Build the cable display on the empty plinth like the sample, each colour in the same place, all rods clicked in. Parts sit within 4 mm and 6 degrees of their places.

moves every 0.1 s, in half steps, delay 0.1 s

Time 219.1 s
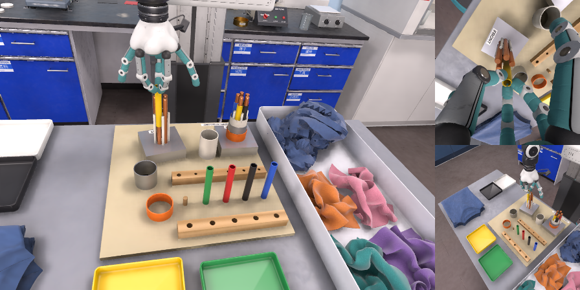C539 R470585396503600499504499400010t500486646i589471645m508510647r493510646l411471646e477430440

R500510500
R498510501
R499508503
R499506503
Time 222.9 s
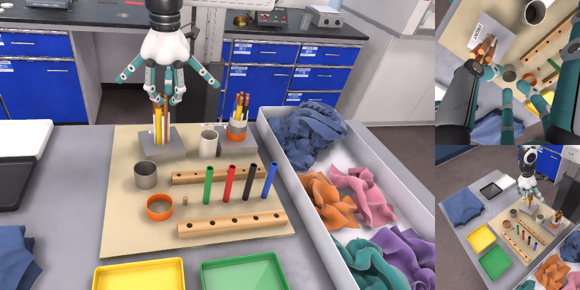C539 R478585386502600500507499400030t500477646i613463629m514519647r486519646l388463629e480433435

R550514438500490500500
R552516437498488501500
R551516440498488501500
R548514443500490500500
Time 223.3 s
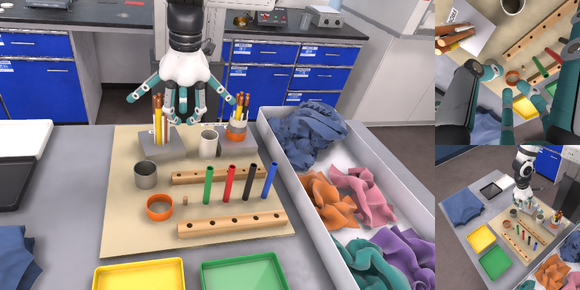C539 R489589373501600500515500401030t500477646i613463629m514518647r486519646l387463629e486439427

R545512447500492500500
R541512451498494501500
R536516456498494501500
R533522462
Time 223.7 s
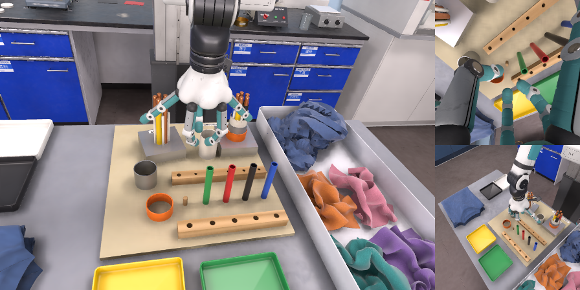C539 R499592361500600500521500402030t500477646i613463629m514518647r486519646l387463629e492445420

R526530472
R517534480
R508534489
R502532495
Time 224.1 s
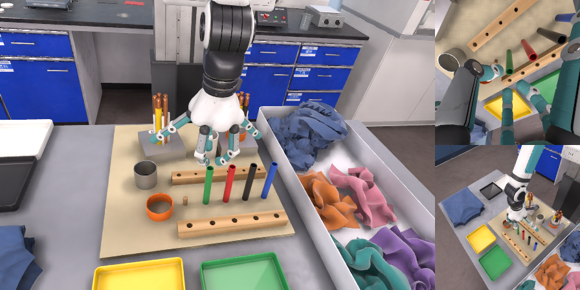C539 R504599355500600500522500402030t500477646i613463629m514518647r486519646l387463629e495453414

R499532498
R498526501
R499520503
R499514503
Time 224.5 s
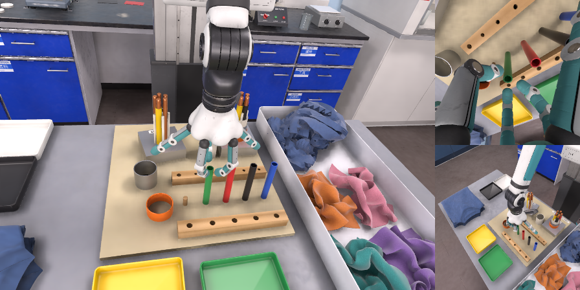C539 R504606354500600500522500402030t500477646i613463629m514518647r486519646l387463629e496458410

R498508501
R498502501
hold
hold
R498498501
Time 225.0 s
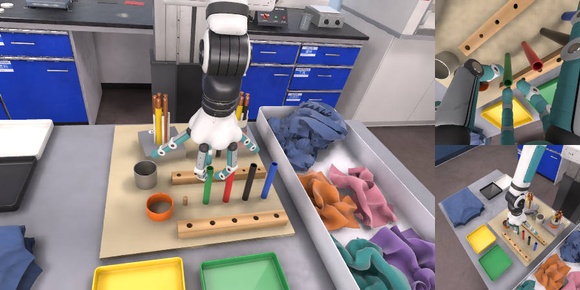C539 R504608354500600500522500402030t500477646i613463629m514518647r486519646l387463629e496459409

Rt500501500m499499500r501499500
R498500501t500505500m497496500r502497500
R500500500
Rt500505500m497496500r503497500
Rt500505500m497496500r503497500
Rt500505500m497496500r503496500
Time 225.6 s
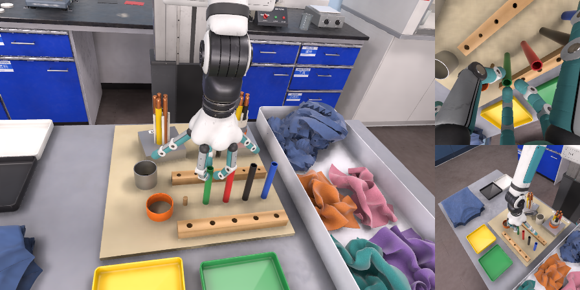C539 R505608354500600500522500402022t500482646i613463629m511515647r488516646l387463629e496460409

Rt500505500m497495500r502496500
Rt500505500m496495500r502496500
Rt500500499m499499499r503496500
Rt500503498m498497498r502498499
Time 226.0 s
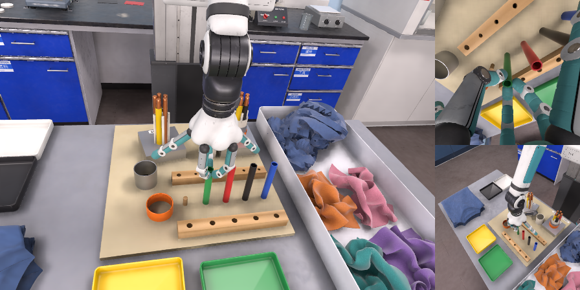C539 R505608354500600500522500402013t500487647i613463629m508511648r491512647l387463629e496460409

Rt500508495i498501502m496494495r504496496l502501502
Rt500511494i494502505m494492495r504494495l506502506
Rt500509496i493502506m495494496r503495497l507503506
Rt500508496i494502505l507503506
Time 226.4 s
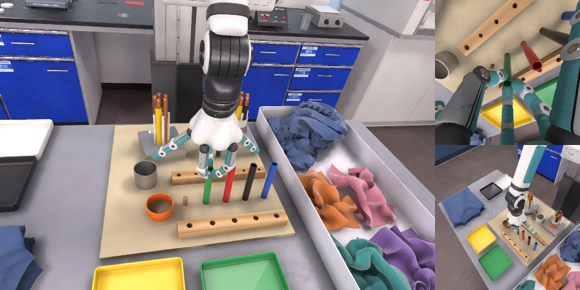C539 R505608354500600500522500402011t500487646i610464632m508510647r492511646l389464631e496460409

Ri494502505l506502505
Ri494502505r504495496l503501502
Ri494502504m496493496l502500501
hold
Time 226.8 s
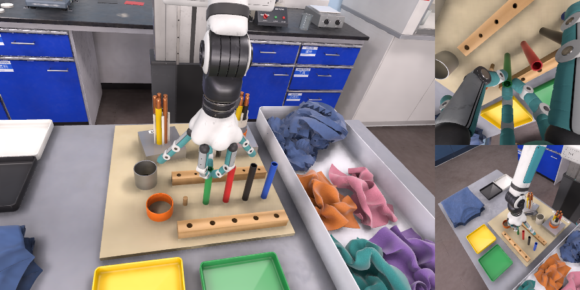C539 R505608354500600500522500402011t500487647i603467638m508511647r491512646l399467639e496460409

Rr504495497l503501502
Ri496501502l504501502
R496492502i495502503l504501502
R496486502
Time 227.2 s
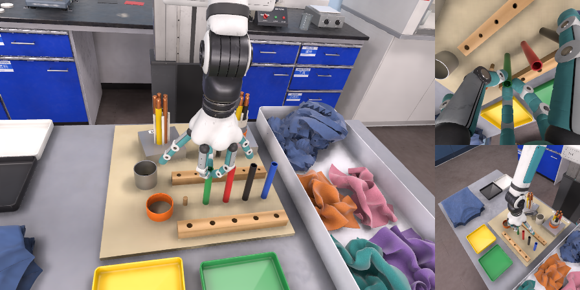C539 R505608354500600500522500402011t500487647i597469641m508511647r491512646l403468642e496460409

R498476501i495501502l504501502
R499466503
R499456503i497501501l504502502
R498448505t500509495i498501501r504494496l503501502
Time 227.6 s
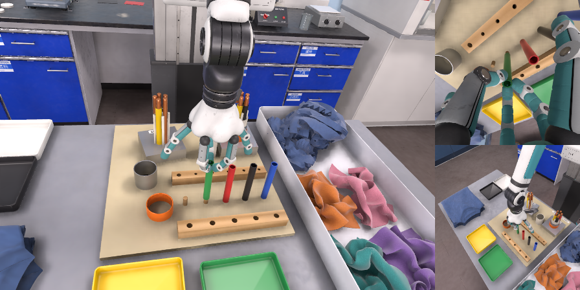C539 R504602354500600500522500402011t500487647i591470644m508511647r491512646l407469644e496456411

R493440512i498501501l503501501
R486434518
R478436528
R471440536502502499500m495492495
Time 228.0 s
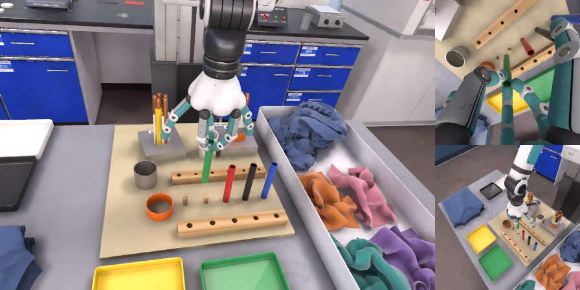C539 R503589356500600499522499402011t500487647i589471645m508511647r492511646l411471645e494447418

R465448542502504499500
R461454544500506500500t500510494r505494496
R461456548500508500500t500511494m495491495r505493496
R462456550501508502500
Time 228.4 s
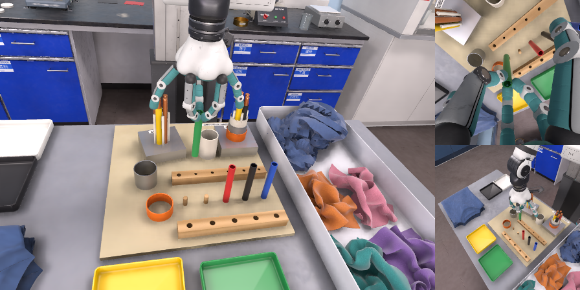C539 R495578365500600499518499402010t500488646i589471645m508511647r492512646l411471645e490438429

R464456549501508502500m494491494
R466454550502508499500
R465454551502508499500
R461454548500508500500
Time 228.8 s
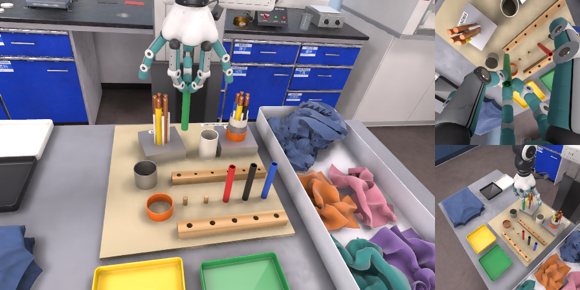C539 R488569376501600500512500401010t500488646i589471645m508510647r492512646l411471645e486429441

R458458547501508502500
R461464548503508501500
R464474549502506499500
R466482548500504500500
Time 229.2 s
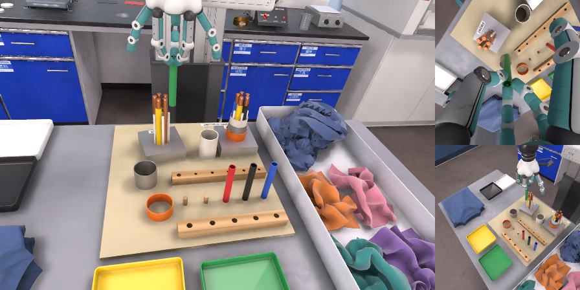C539 R480560386500600500506500400010t500488646i589471645m508510647r492512646l411471645e484424454

R469490546
R472496543501502502500
R474498537
R476500532
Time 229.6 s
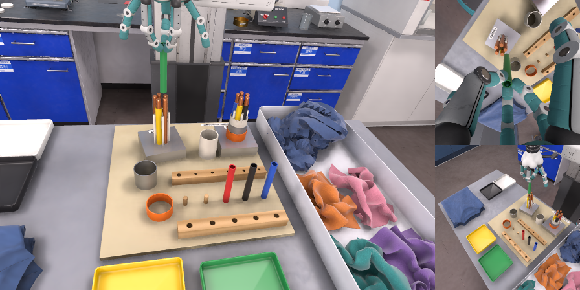C539 R473559396500600500504500400010t500488646i589471645m508510647r492512646l411471645e483421463

R481504529
R485508525
R490512516
R493512508
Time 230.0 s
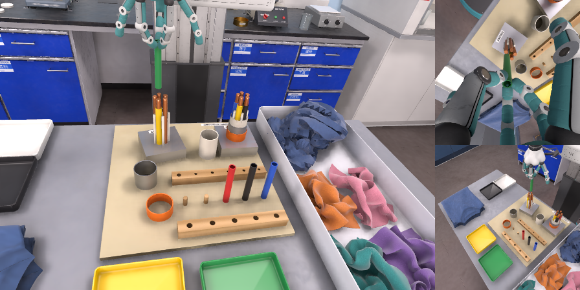C539 R469560402500600500504500400010t500488646i589471645m508510647r492512646l411471645e482420467

R497512504
R499508503
hold
hold
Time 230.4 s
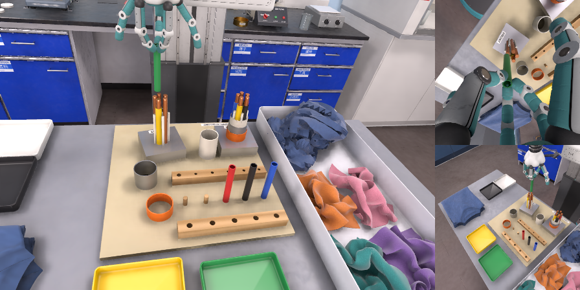C539 R469562402500600500504500400010t500488646i589471645m508510647r492512646l411471645e482421465

hold
R498502501499500498500
R498504501500500496500
R496504502
R496504502501500497500
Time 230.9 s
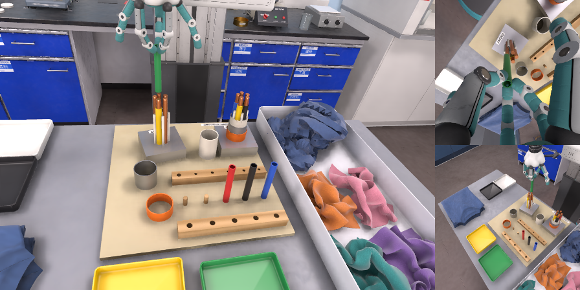C539 R469563402502600500504500400010t500488646i589471645m508510647r492512646l411471645e481421465

R499504503
R499504503499500498500
hold
R499500503
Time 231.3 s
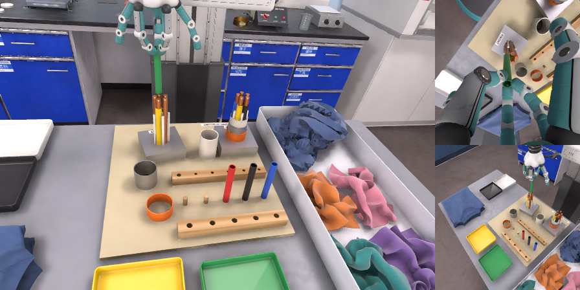C539 R469564402503600500504500400010t500488646i589471645m508510647r492512646l411471645e481421464

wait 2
R500500500
hold
R500500500
hold
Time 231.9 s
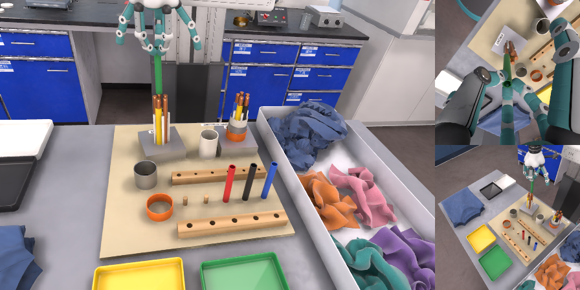C539 R469564402503600500504500400010t500488646i589471645m508510647r492512646l411471645e481421463

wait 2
R498500501
hold
R498502501
hold
R501502502
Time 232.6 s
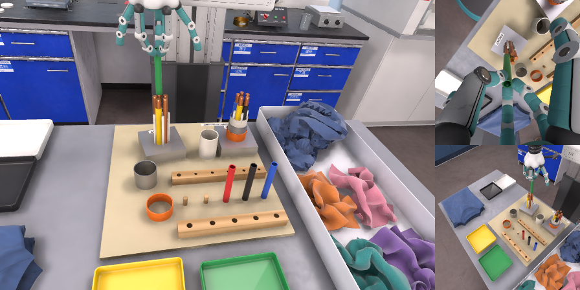C539 R469565402503600500504500400010t500488646i589471645m508510647r492512646l411471645e481421463

R501504502
R498506501
R497506499
R497508499
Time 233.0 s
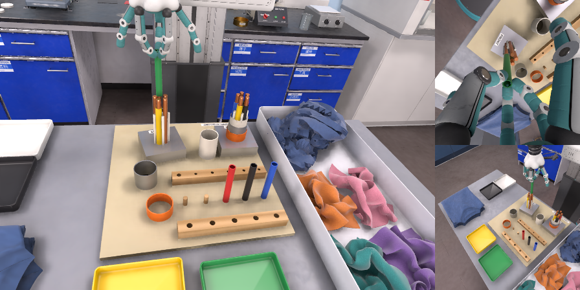C539 R469566402503600500504500400010t500488646i589471645m508510647r492512646l411471645e481422462

R498510501
R498510501
R498508501
R498508501
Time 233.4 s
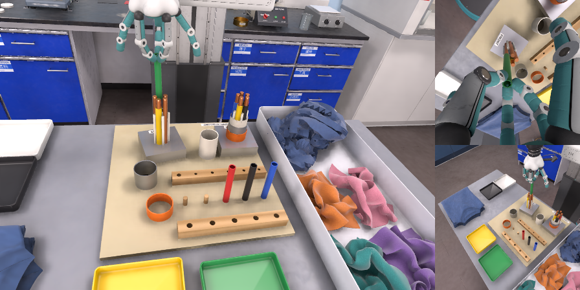C539 R469568402503600500504500400010t500488646i589471645m508510647r492512646l411471645e480422459

R498510501
R499510503
R499510503m494492495r505492495
R499510503
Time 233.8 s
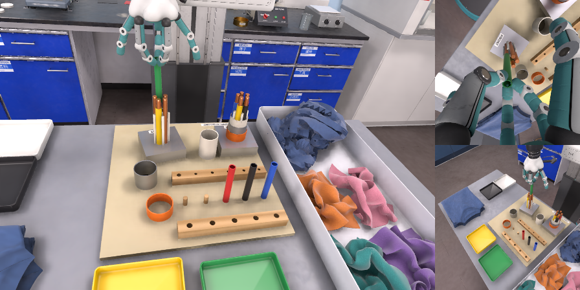C539 R469570402503600500504500400010t500488646i589471645m508510647r492512646l411471645e479423457

R498510501
R498510501
R498510501
R499510503
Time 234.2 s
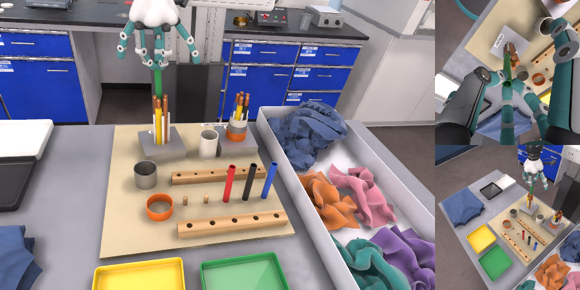C539 R469573402503600500504500400010t500488646i589471645m508511647r491511646l411471645e479424455

R499510503
R499512503
R500512500
R500510500
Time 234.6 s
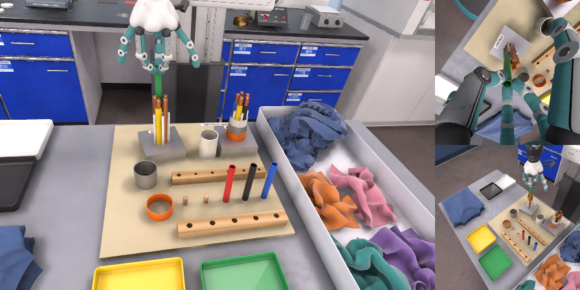C539 R469576402503600500504500400010t500488646i589471645m508511647r492511646l411471645e478425452

R498510501
R499510503
R498510501
R500510500
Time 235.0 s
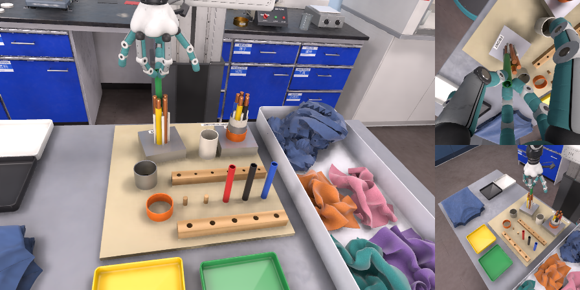C539 R469578402503600500504500400010t500488646i589471645m508511647r492511646l411471645e478426450

R500510500
R499510503
R499510503
R498510501t500509495m495493496r505494496
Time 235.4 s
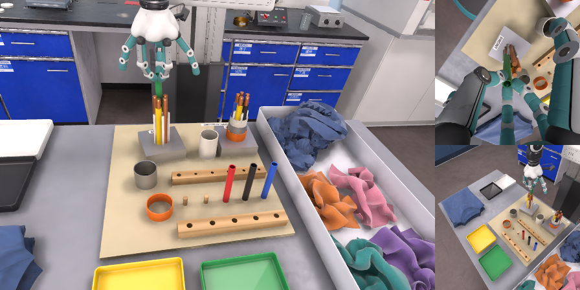C539 R469580402503600500504500400010t500488646i589471645m508511647r492511646l411471645e477427447

R500510500t500507496m496494497r504495497
R501510502
R499512503m496494496r504495497
R499512503
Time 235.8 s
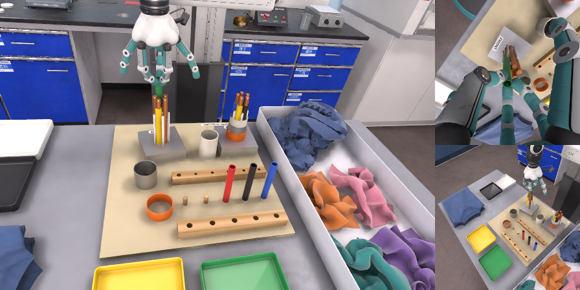C539 R469583402503600500504500400011t500487647i589471645m508511647r492512646l411471645e477428445

R498510501
R501510502
R501510502
R499510503
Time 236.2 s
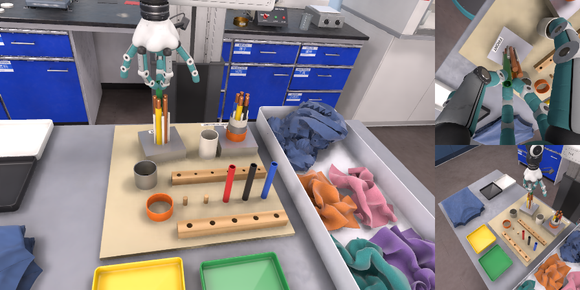C539 R469585402503600500504500400011t500487646i589471645m508511647r492512646l411471645e476429442

R498510501
R499510503
R501508502
R501506502
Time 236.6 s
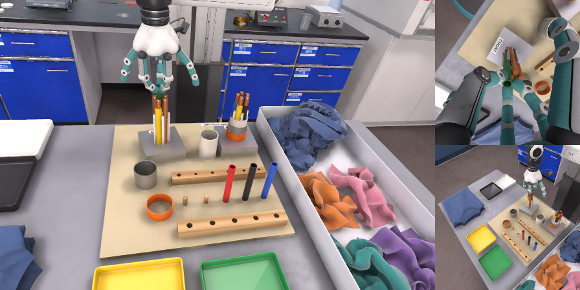C539 R469588402503600500504500400011t500487647i589471645m508511647r492512646l411471645e476431440

hold
hold
Rm497495497r503495497
Rt500503499m498498499r501498499
Rt500499500m500501500r500501500
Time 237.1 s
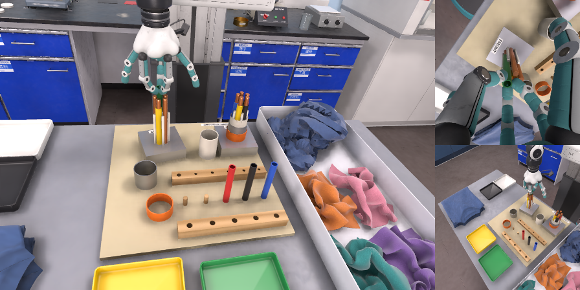C539 R470589402503600500504500400011t500487647i589471645m508511647r492512646l411471645e476431439

hold
Rm501500500r500501500
Rt500499500m501501500
Rt500498500r499502500
Rt500494500i504499498m503505500r497504500l496499498
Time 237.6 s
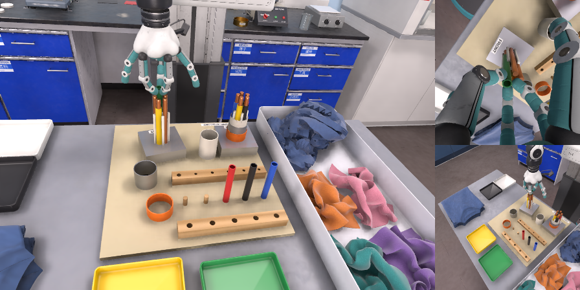C539 R470589402503600500504500400015t500485647i589471645m509512647r491513647l411471645e476431439

Ri512496493l486496492
Rt500497500i513496492m502503500r498502500l484495491
Ri513496492l485495490
R498496501i510497493m500500499l490496492
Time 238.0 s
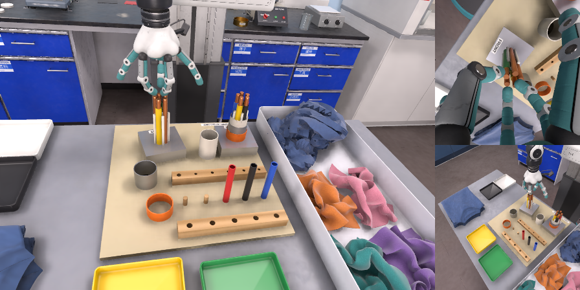C539 R470589402503600500504500400024t500480647i600468639m512516647r488516647l396466637e476431439

R498492501i508497494l493498494
R500486500i507497494
R502482499
R501484497i503499497l499500499
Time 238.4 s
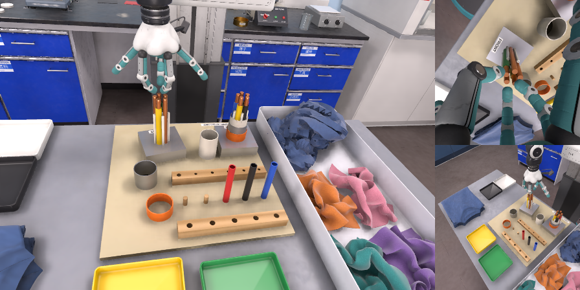C539 R470587402503600500504500400024t500480647i610464631m511516646r488516647l388464630e476430440

hold
R500498500i501500499
hold
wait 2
R505498497t500498499m502502500r499502500
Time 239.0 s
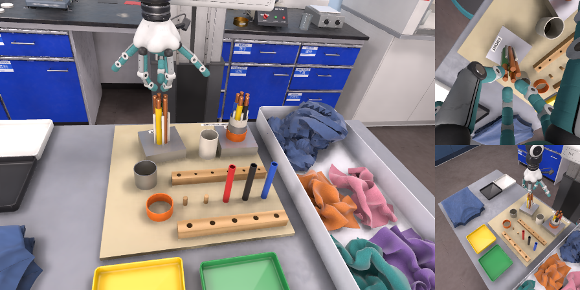C539 R470585401503600500504500400024t500480647i613463629m511516646r488516647l388464630e477429442

R513498489t500497499m502503500r498502500
R523500480t500497500
R535500472500498500500r499501500
R546500462500496500500
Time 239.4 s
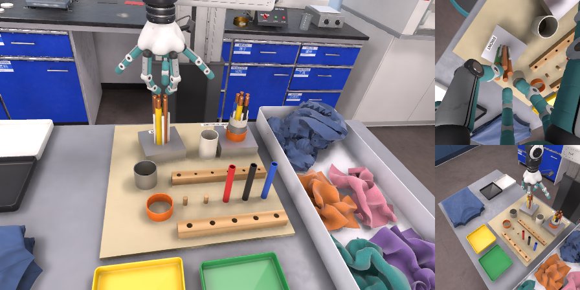C539 R474585398503600500504500400029t500477646i613463629m513518646r487518646l388464630e478430440

R550500453500494500500
R554506447498492501500
R557510443498492501500
R557512443500490500500
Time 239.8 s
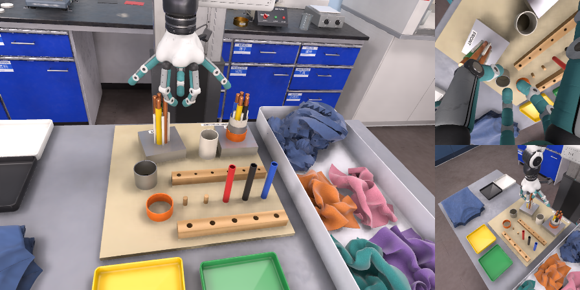C539 R486586387502600500509500400030t500477647i613463629m513519646r486518646l388464630e484433435

R556514441500490500500
R554514442498490501500
R555512444498492501500
R555510449498492501500
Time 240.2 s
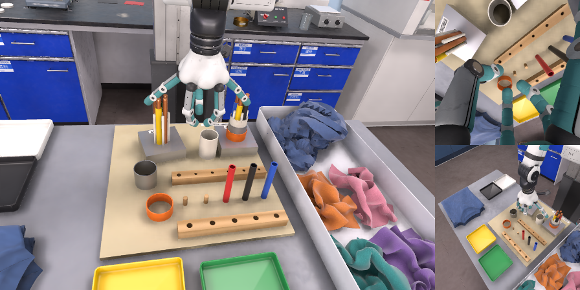C539 R498590374500600500517500401030t500477647i613463629m514519646r486518646l388464630e491439427

R552510452500492500500
R548512457
R544514458497498499500
R538520464497498499500
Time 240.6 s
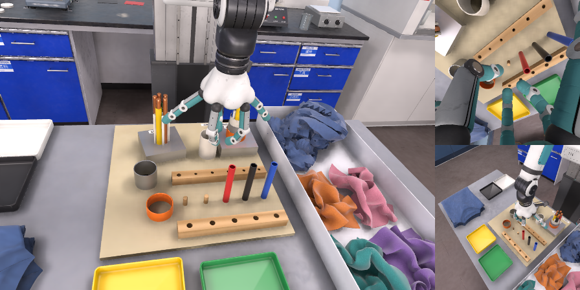C539 R510593363500600501521501402030t500477647i613463629m514519646r486518646l388464630e497445421

R528528471
R519534480
R511536486
R505532493
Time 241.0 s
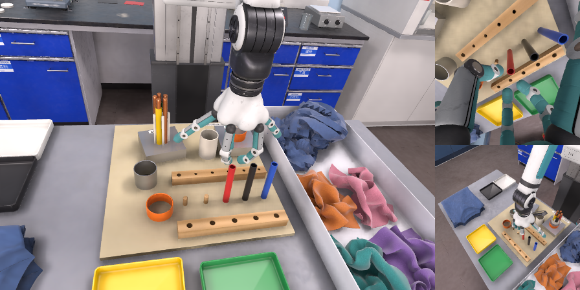C539 R516599357500600500521500402030t500477647i613463629m514519646r486518646l388464630e502452415

R502528499
R499524503
R497520504500500500500
R498514501
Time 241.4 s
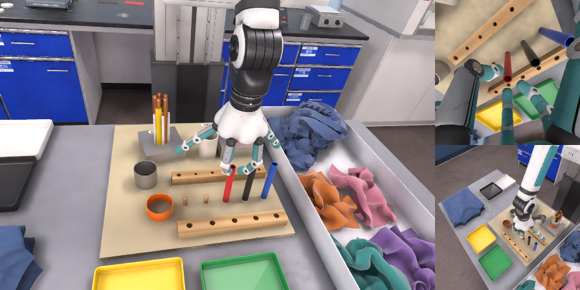C539 R517606357500600500521500402030t500477647i613463629m514519646r486518646l388464630e503457412

R498510501
hold
hold
hold
Rt500504500m498498500r502498500
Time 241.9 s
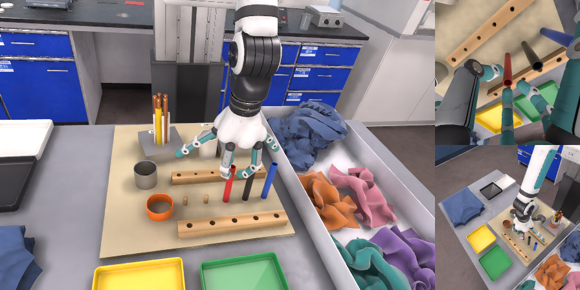C539 R517608357500600500521500402030t500477647i613463629m514519646r486518646l388464630e503459410

R497500499t500505500m497496500r503496500
Rt500505500
Rt500505500m497496500r503496500
Rt500505500m497496500r503496500
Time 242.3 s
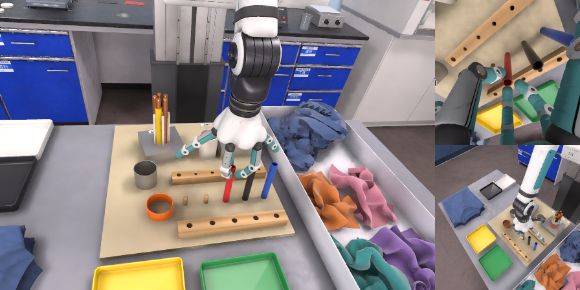C539 R516608356500600500521500402021t500482647i613463629m511515646r489515647l388464630e503460410

Rt500505500m497496500r503496500
Rt500505500m497496500r503496500
Rm498497500r503496500
Rt500503498m499498498r502498498
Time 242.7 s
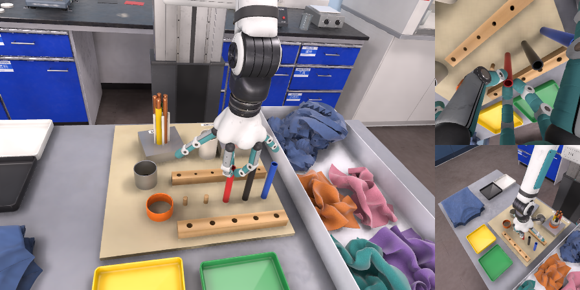C539 R516608356500600500521500402013t500487648i613463629m509512647r492512647l388464630e503460410

Rt500507495i497501503m496495496r504495496l503501502
Rt500511493i495502505m494492494r505493494l506502505
Rt500511493i494502505m494491494r506492494l506502505
Ri494502505l506502505
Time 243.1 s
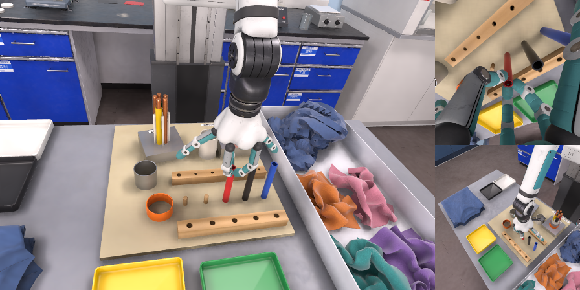C539 R516608356500600500521500402011t500488646i609464632m508512646r492511646l391465633e503460410

Rt500510494i494502505l506502505
Ri494502505m494492495l506502504
Ri494502504l506502504
Ri494502504l507502504
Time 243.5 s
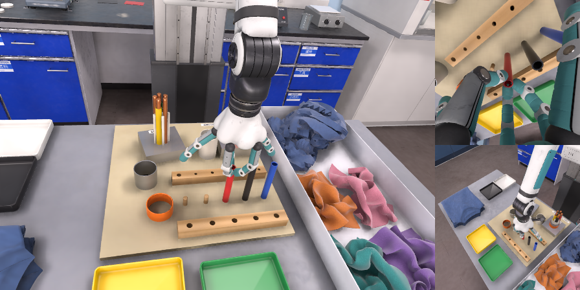C539 R516608356500600500521500402010t500488646i602467638m508511646r492511646l399468638e503460410

Ri494502504l507502504
Ri494502504l507502504
R496494502l506502503
R496488502i498501501l505501503
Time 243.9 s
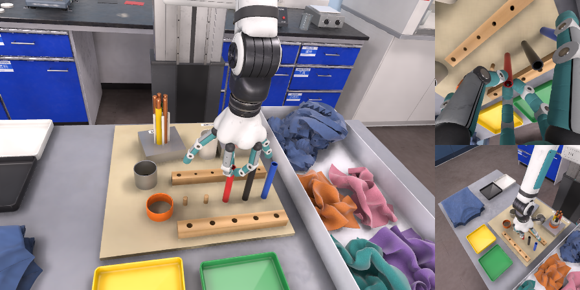C539 R516608356500600500521500402010t500488646i595469643m508512646r492511646l407470643e503460410

R499480503
R499472503
R499462503i498500501
R498454505
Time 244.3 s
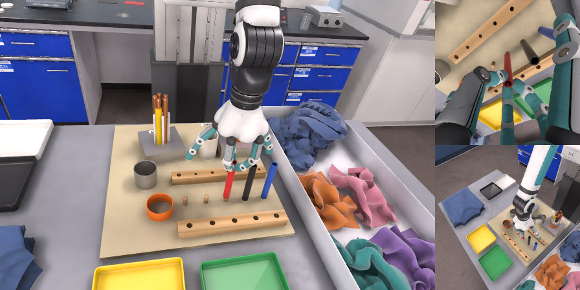C539 R516603357500600500521500402010t500488646i594470643m508512646r492511646l410471645e503457412

R495446509
R488438512
R477436522
R468440534500502500500
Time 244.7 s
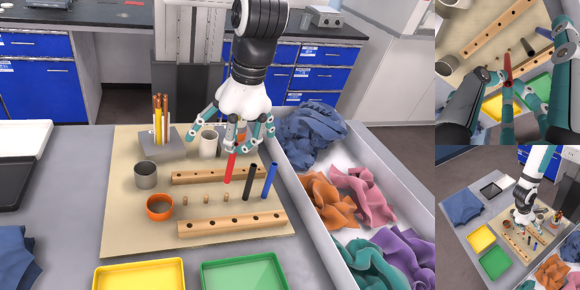C539 R515591358500600500521500402010t500488646i592470644m508512646r492511646l411471645e501449418

R460446542
R457450543502504499500
R455454544502506499500
R453458545502508499500
